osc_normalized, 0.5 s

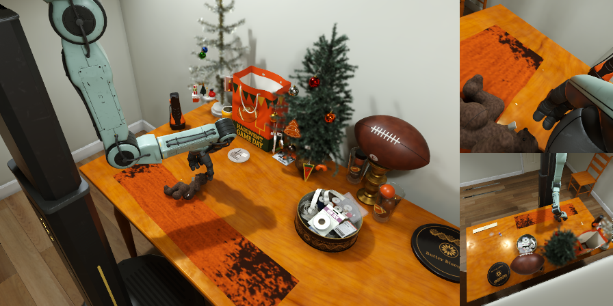R 382 -40 839, -6 -9 -99, 3 100 -9, 76, tips 20 8 149, 27 105 150, 5 103 150, -16 103 145. Camera -247 -813 1759, 55 54 -64, 70 -71 0

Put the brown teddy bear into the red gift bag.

[-0.015, -0.004, -0.274, 0.007, 0.003, -0.002, -0.11, 0.000, 0.036, 0.000, 0.000, -0.029, 0.000, 0.000, -0.026, 0.000, 0.000, -0.024, 0.000]
